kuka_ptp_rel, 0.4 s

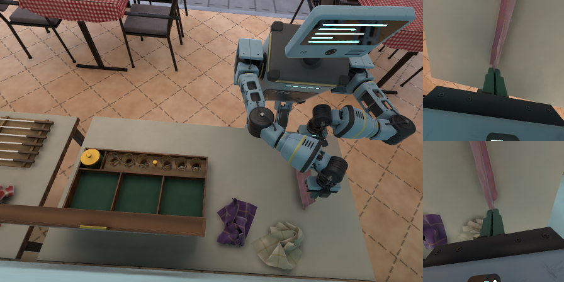R joints 120 -3 -83 53 82 -87 -124, 626 51 133, 14 9 -99, 0 100 9, 2. L joints 122 21 -85 121 92 -99 99, 380 54 133, 6 9 -99, -1 -100 -9, 2. Torso joints 372. Base. Camera 918 -418 1022, -50 3 -86, -5 100 6

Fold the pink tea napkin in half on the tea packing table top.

R: PTP_REL {A1 -1.85, A2 5.79, A3 -1.13, A4 6.98, A5 0.72, A6 3.65, A7 1.58}
R: GRIP(1.2)
L: PTP_REL {A1 0.53, A2 -4.89, A3 -4.27, A4 -3.70, A5 -1.00, A6 1.51, A7 1.04}
L: GRIP(0.9)
